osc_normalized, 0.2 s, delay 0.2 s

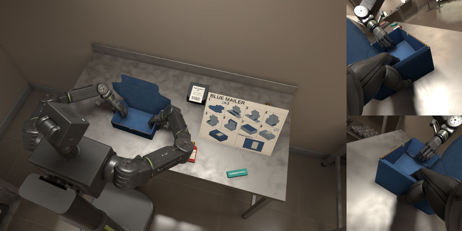R 478 -117 16, -21 0 -98, -4 100 0, 18, tips 12 24 105, 17 53 105, 3 57 105, -10 52 102, -24 54 92. L 470 115 26, -24 -6 -97, -3 100 -6, 28, tips 12 -23 103, 18 -63 105, 3 -66 105, -11 -69 102, -23 -66 92. Base. Camera -162 -494 1444, 46 19 -87, 37 -93 0

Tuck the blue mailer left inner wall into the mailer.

[0.000, 0.000, 0.000, 0.000, 0.000, 0.000, 0.91, 0.000, 0.000, 0.000, 0.000, 0.000, 0.000, 0.000, 0.000, 0.000, 0.000, 0.000, 0.000, 0.000, 0.000, 0.000, 0.000, 0.019, 0.000, 0.069, 0.010, 0.002, 0.82, 0.000, -0.013, -0.001, 0.001, 0.010, -0.001, 0.000, 0.007, -0.001, 0.000, 0.006, 0.000, 0.000, 0.000, 0.000, 0.000, 0.000, 0.000]
